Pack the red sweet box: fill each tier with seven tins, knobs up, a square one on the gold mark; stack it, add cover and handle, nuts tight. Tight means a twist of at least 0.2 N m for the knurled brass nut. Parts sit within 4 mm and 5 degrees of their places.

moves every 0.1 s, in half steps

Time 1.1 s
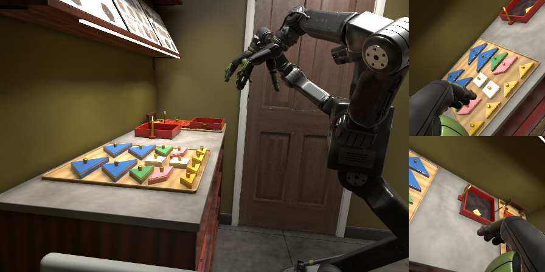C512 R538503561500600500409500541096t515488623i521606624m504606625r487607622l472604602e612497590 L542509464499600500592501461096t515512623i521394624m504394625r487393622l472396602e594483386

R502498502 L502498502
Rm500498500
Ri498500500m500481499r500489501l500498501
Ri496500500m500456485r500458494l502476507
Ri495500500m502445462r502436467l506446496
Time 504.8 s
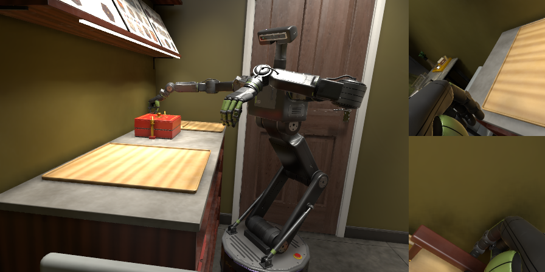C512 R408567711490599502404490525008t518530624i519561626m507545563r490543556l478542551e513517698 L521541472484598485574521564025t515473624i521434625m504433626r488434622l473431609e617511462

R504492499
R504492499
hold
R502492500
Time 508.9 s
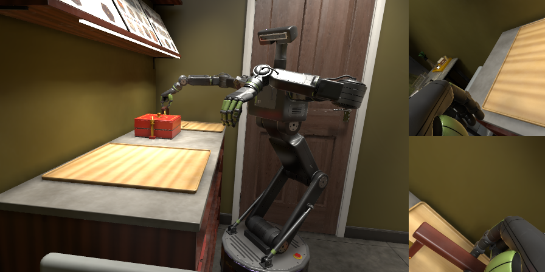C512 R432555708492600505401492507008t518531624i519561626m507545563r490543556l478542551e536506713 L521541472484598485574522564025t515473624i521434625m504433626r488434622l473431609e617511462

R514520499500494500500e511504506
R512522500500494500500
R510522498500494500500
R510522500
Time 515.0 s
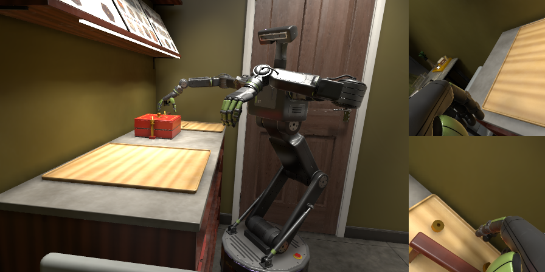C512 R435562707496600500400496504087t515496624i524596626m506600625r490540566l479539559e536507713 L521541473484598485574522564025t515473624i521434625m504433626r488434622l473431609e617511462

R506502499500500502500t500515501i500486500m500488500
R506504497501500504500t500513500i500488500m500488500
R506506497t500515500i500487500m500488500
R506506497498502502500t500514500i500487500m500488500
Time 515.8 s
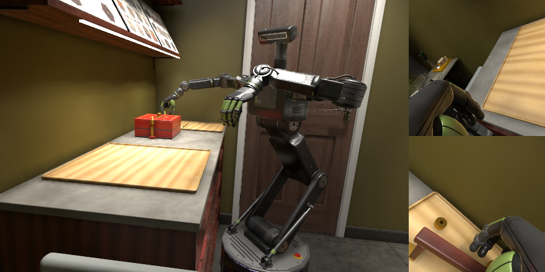C512 R435565707494600500400494505038t515520624i524572625m506573625r490540566l479539559e537506713 L521541473484598485574522564025t515473624i521434625m504433626r488434622l473431609e617511462

R502508500t500506499i500496499m500498499
R502508500t500502500i500499500m500498500
R502504498t500509499i500496500m500495499r500500499l500501499
R502502498t500499500i500502500m500501500r500500501l500501500
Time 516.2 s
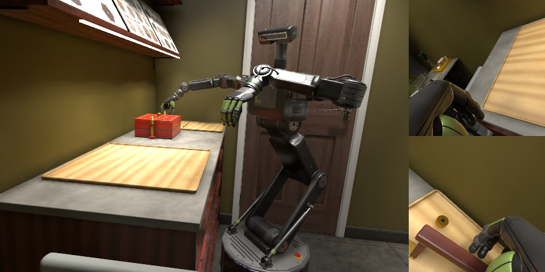C512 R435567707494600500400494505030t515525624i524569625m506570625r490540565l479539559e537506713 L521541473484598485574522564025t515473624i521434625m504433626r488434622l473431609e617511462

Ri500501500m500500501
Rm500501501l500500501
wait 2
Rt500504500i500496500m500494499
hold
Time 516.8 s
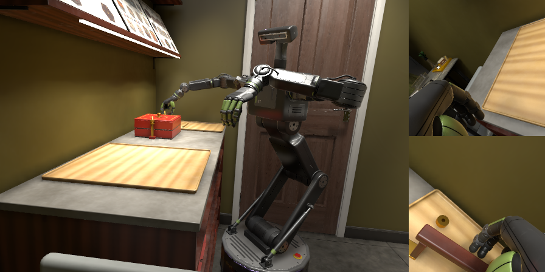C512 R435568707494600500400494505033t515523624i524570625m506570626r490540566l479539560e537506713 L521541473484598485574522564025t515473624i521434625m504433626r488434622l473431609e617511462

Ri500496500
Rt500503500i500496500m500496500
Rt500503500i500496500m500496500
Ri500496500m500496500
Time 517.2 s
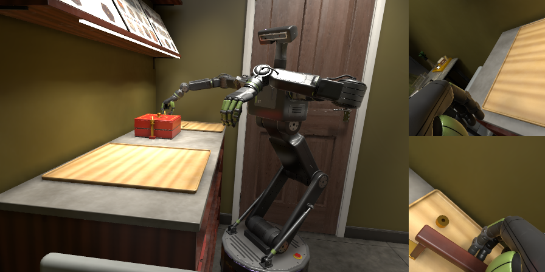C512 R435568707494600500400494505022t515527624i524565625m506564625r490540566l479539560e537506713 L521541473484598485574522564025t515473624i521434625m504433626r488434622l473431609e617511462

Rt500503500i500496500m500495500
Rt500499500i500496500m500501500
Ri500495500m500501500
Rt500507498i500498499m500497498r500500499l500500499
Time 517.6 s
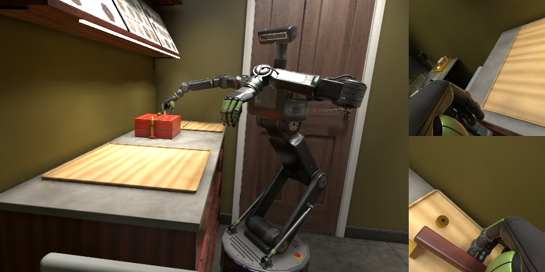C512 R435568707494600500400494505020t515527624i524562625m506563625r490540566l479539560e537506713 L521541473484598485574522564025t515473624i521434625m504433626r488434622l473431609e617511462

Rt501516496i499496498m500492497r500500497l500500497
Rt502522494i498493497m499490496
Rt502519495i498491497r500500497
R504496499r500500497l501501498
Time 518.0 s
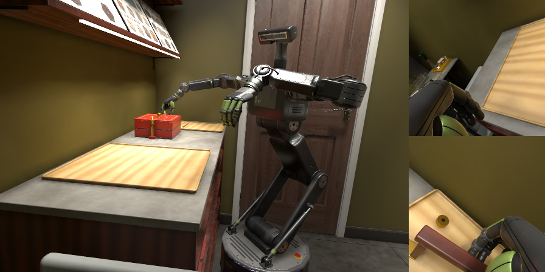C512 R435568707494600500400494505017t515530624i523562625m506562625r490540563l479539557e537506713 L521541473484598485574522564025t515473624i521434625m504433626r488434622l473431609e617511462

Rm500490497r500500497l501501498
Rr500500497l501501498
Rm500490496r500500497l500500498
hold
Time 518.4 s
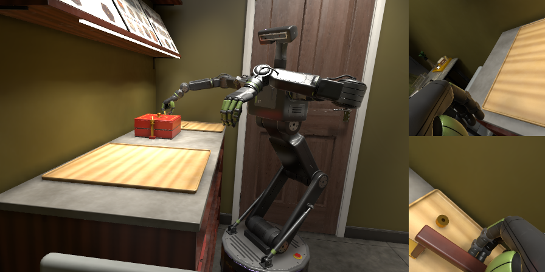C512 R435568707494600500400494505017t515530624i523561625m506561625r491540559l479540554e537506713 L521541473484598485574522564025t515473624i521434625m504433626r488434622l473431609e617511462

Rr500501497l500500498
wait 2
R502496500r499501499l500501499
R502494500
R502490500
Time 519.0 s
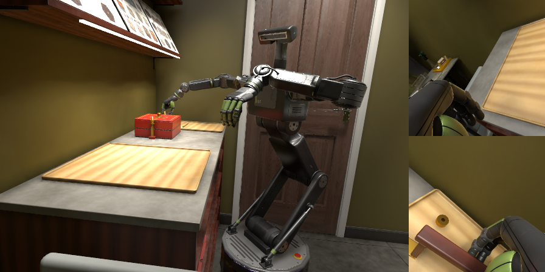C512 R435568707494600500400494505017t515529624i523561625m506561625r490541557l479541552e537506713 L521541473484598485574522564025t515473624i521434625m504433626r488434622l473431609e617511462

R502486498t501518494r500501499l500501499
R502486498
R502486500
R504486499
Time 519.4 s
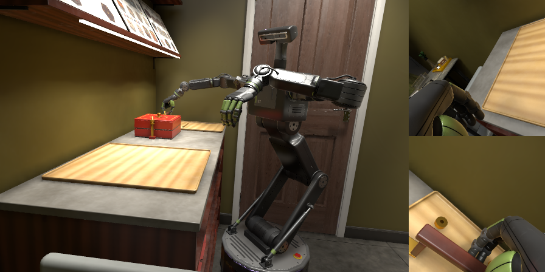C512 R435566707494600500400494505017t516529624i523561625m506561625r490542556l478542551e537506713 L521541473484598485574522564025t515473624i521434625m504433626r488434622l473431609e617511462

R504488499
R502490498
hold
R502494498
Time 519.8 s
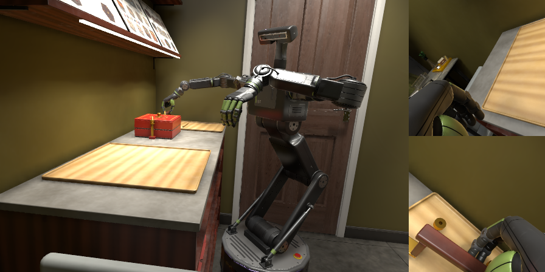C512 R435564707494600500400494505017t516529624i523561625m506561625r490542556l478542551e537506713 L521541473484598485574522564025t515473624i521434625m504433626r488434622l473431609e617511462

hold
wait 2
R502492500
R502486500
R504478497
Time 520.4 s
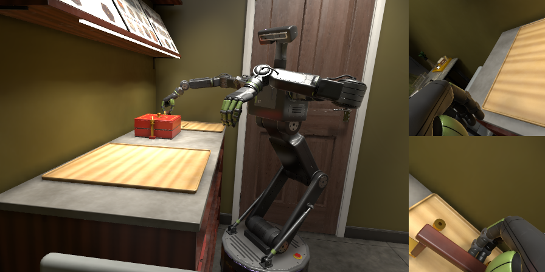C512 R435563707494600500400494505017t516529624i523561625m506561625r490542556l478542551e538506713 L521541473484598485574522564025t515473624i521434625m504433626r488434622l473431609e617511462

R506472497
R506466497
R506462497
R506462497
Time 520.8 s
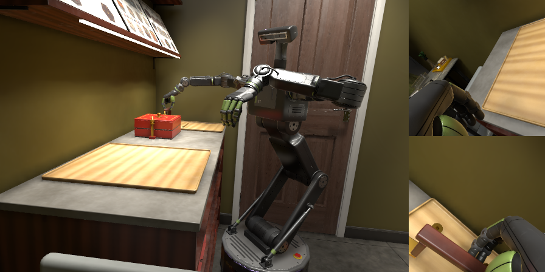C512 R436557707494600500400494505017t516529624i523561625m506561625r490542556l478542551e539506714 L521541473484598485574522564025t515473624i521434625m504433626r488434622l473431609e617511463

R506464497
R505464495
R507464493502500500500
R508464490502500498500
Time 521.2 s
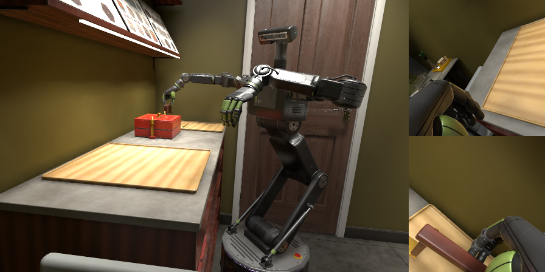C512 R437550706494600500400494505017t516529624i523561625m506561625r490542556l478542551e539505714 L521541473484598485574522564025t515473624i521434625m504433626r488434622l473431609e617511462

R508462488
R506462487499502496500
R507464484501502496500
R507466484501502496500
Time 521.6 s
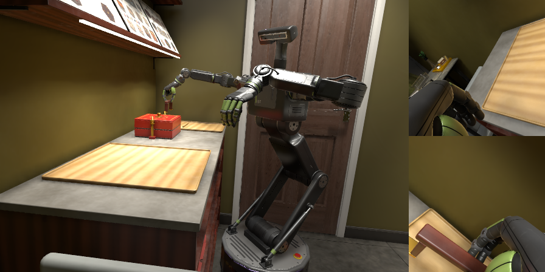C512 R438543704497600501400497506017t516529624i523561625m506561625r490542556l478542551e538505714 L521541473484598485573522564025t515473624i521434625m504433626r488434622l473431609e617511462

R509466482499502496500
R509470480500502498500
R508474478502502498500t500518494r500501500
R507476474
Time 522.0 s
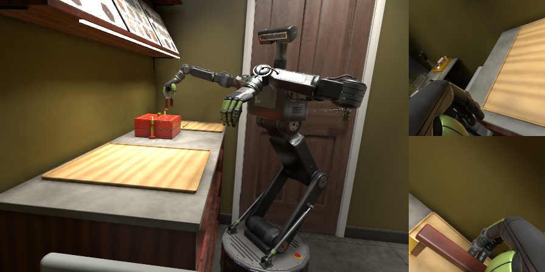C512 R439537700499600501400499508017t515529624i523561625m506561625r490542556l478542551e537505713 L521541473484598485574522564025t515473624i521434625m504433626r488434622l473431609e617511462

R509478470500502500500
R508480464
R508480458500502500500
R506482454500502500500
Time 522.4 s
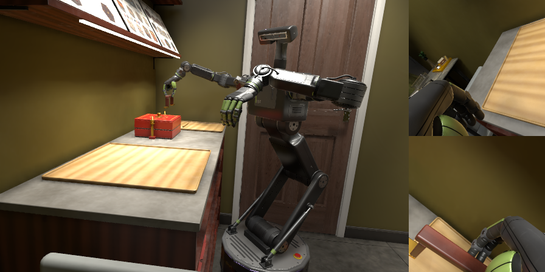C512 R440534694499600501400499509017t515529624i523561625m506561625r490543556l478542551e535506713 L521541473484598485574522564025t515473624i521434625m504433626r488434622l473431609e617511462

R505486452500502500500
R503488449
R502490447500502500500
R500494447
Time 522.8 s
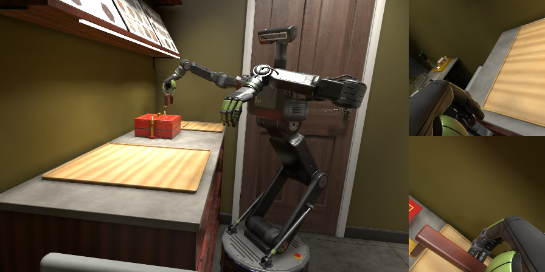C512 R440531683499600501401499510017t515529624i523561625m506561625r490543556l478542551e531507711 L521541472484598485574522564025t515473624i521434625m504433626r488434622l473431609e617511462

R498496447
R498496443
R497494442
R497494440500502500500
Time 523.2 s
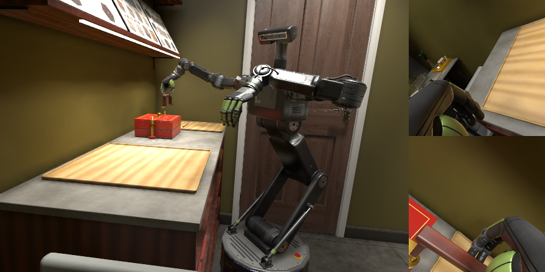C512 R439531670499600501401499511017t515529624i523561625m506561625r490543556l478542551e525509707 L521541472484598485574521564025t515473624i521434625m504433626r488434622l473431609e617511462

R497496438
R497496438
R495494440
R496496444
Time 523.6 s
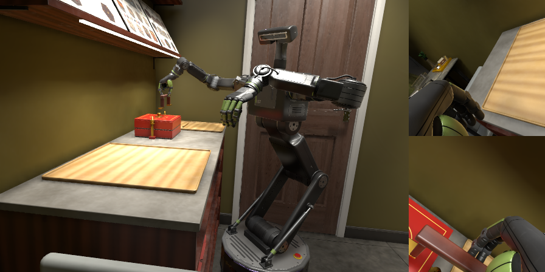C512 R438531657499600501401499512017t515529624i523561625m506561625r490543556l478542551e516511701 L520541472484598485574521564025t515473624i521434625m504433626r488434622l473431609e617511462

R496496446
R496496448
R496496448e468502469
R496498448e470500471
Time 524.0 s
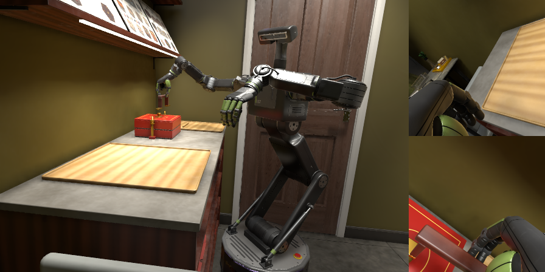C512 R436531647499600501401499512017t515530624i523561625m506561625r490543556l478542551e509513695 L521541472484598485574521564025t515473624i521434625m504433626r488434622l473431609e617511462

R496498448
R497498450
R495496452
R496498458
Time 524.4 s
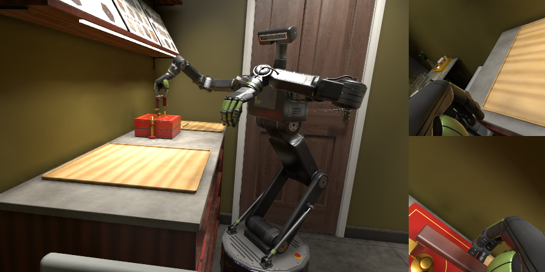C512 R435531634499600501401499512017t515530624i523561625m506561625r490543556l478542551e503513688 L521541472484598485574521564025t515473624i521434625m504433626r488434622l473431609e617511462

R497500464
R499500470
R500500476
R501500482
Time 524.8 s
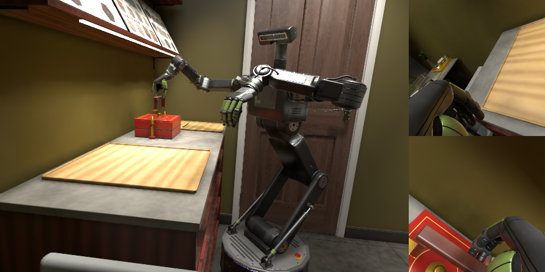C512 R434532627499600501401499512017t515530624i523561625m506561625r490543556l478542551e499514683 L521541472484598485574521564025t515473624i521434625m504433626r488434622l473431609e617511462

R500502488i499492497m499490495
R500506490
R502508491
R502508491
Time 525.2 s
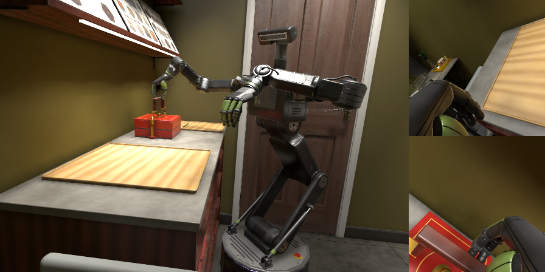C512 R434533625499600501401499512017t515529624i523561625m505561625r490543556l478542551e498514681 L521541472484598485574521564025t515473624i521434625m504433626r488434622l473431609e617511462

R501508494
R501506496
R502502498
hold
